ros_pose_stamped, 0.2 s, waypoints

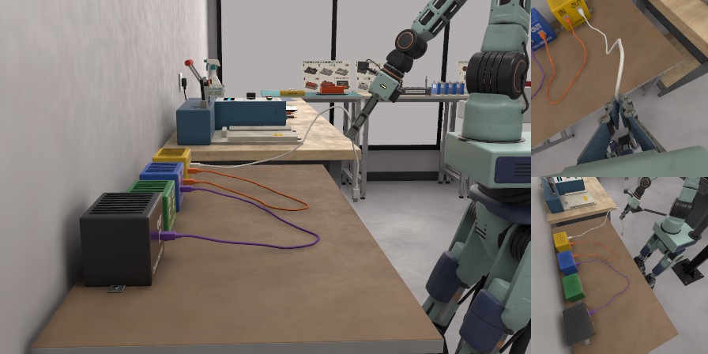R 302 -274 1011, 51 -12 -85, -26 -96 -2, 4. Base. Camera 607 1280 1244, -4 -97 -23, -100 4 0
pose: {position: {x: 0.3019, y: -0.2743, z: 1.0105}, orientation: {x: 0.954, y: -0.131, z: 0.268, w: 0.027}}
gripper: {position: 0.0035}
base: {forward: 0.0000, left: 0.0000, turn_left: 0.000}

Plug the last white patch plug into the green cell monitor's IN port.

pose: {position: {x: 0.3071, y: -0.2680, z: 1.0535}, orientation: {x: 0.949, y: -0.167, z: 0.266, w: 0.027}}
gripper: {position: 0.0015}
